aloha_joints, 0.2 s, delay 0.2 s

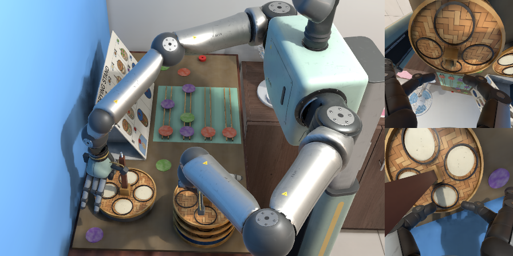R joints 90 -6 -126 44 -63 27 87, 642 -22 84, -4 2 -100, 51 86 0, 44, tips 0 -32 130, 23 102 129, 0 30 131, -23 102 129. L joints 95 53 -108 129 -55 16 -26, 346 104 186, -26 -45 -86, 95 -26 -15, 49, tips 0 35 130, 23 -103 129, 0 -32 132, -23 -103 129. Torso joints 846. Camera 559 983 1332, -13 -69 -71, -99 16 2
[1.666, 0.922, -1.882, 2.243, -0.964, 0.283, -0.460, 0.39, 0.000, 0.035, 0.130, 0.023, -0.103, 0.129, 0.000, -0.032, 0.132, -0.023, -0.103, 0.129, 1.568, -0.106, -2.192, 0.772, -1.107, 0.468, 1.512, 0.35, 0.000, -0.032, 0.130, 0.023, 0.102, 0.129, 0.000, 0.030, 0.131, -0.023, 0.102, 0.129, 0.846]

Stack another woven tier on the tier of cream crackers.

[1.666, 0.921, -1.882, 2.244, -0.964, 0.282, -0.459, 0.40, 0.000, 0.035, 0.130, 0.023, -0.103, 0.129, 0.000, -0.033, 0.132, -0.023, -0.103, 0.129, 1.583, -0.247, -2.379, 0.687, -1.011, 0.637, 1.117, 0.21, 0.000, -0.024, 0.129, 0.023, 0.102, 0.129, 0.000, 0.019, 0.130, -0.023, 0.102, 0.129, 0.846]
